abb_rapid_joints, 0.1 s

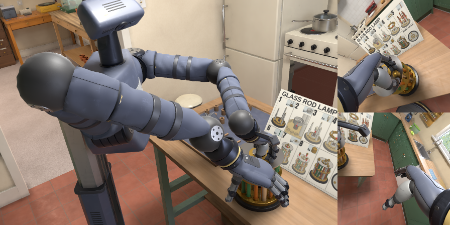R joints 7 136 -21 132 89 -23 47, 414 -372 340, 0 0 -100, 100 0 0, 96, tips 15 -12 123, 21 106 124, 4 106 125, -13 107 122, -28 104 102. L joints 82 -6 -95 81 -127 107 -55, 512 -83 203, 0 0 -100, -77 -64 0, 29, tips 15 -25 124, 24 -69 126, 6 -69 125, -10 -40 66, -21 -39 59. Torso joints 775. Base. Camera 287 -917 892, -8 87 -49, 99 3 -11
T_ROB_R: MoveAbsJ [6.9,135.7,-21.1,132.5,89.1,-22.5,47.3], vmax, fine, tool0;
T_ROB_R: g_MoveTo 96.0;
T_ROB_R: Set_thumb [14.9,-11.9,123.1];
T_ROB_R: Set_index [21.1,105.6,124.2];
T_ROB_R: Set_middle [3.9,106.2,125.3];
T_ROB_R: Set_ring [-12.6,106.7,121.6];
T_ROB_R: Set_little [-28.2,104.4,102.2];
T_ROB_L: MoveAbsJ [82.4,-6.2,-95.3,81.4,-126.6,107.0,-55.0], vmax, fine, tool0;
T_ROB_L: g_MoveTo 29.3;
T_ROB_L: Set_thumb [14.7,-24.5,124.1];
T_ROB_L: Set_index [23.8,-68.9,125.7];
T_ROB_L: Set_middle [6.4,-68.9,125.2];
T_ROB_L: Set_ring [-10.0,-40.1,65.9];
T_ROB_L: Set_little [-21.2,-38.8,59.3];
Set_torso [775.1];
Set_base [0.0,0.0,0.0];

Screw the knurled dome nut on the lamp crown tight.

T_ROB_L: MoveAbsJ [81.5,-8.6,-94.2,76.6,-125.0,110.7,-49.7], vmax, fine, tool0;
T_ROB_L: g_MoveTo 29.6;
T_ROB_L: Set_thumb [14.6,-24.7,124.1];
T_ROB_L: Set_index [23.8,-69.3,125.8];
T_ROB_L: Set_middle [6.4,-69.0,125.1];
T_ROB_L: Set_ring [-10.0,-40.2,66.1];
T_ROB_L: Set_little [-21.0,-38.9,58.9];
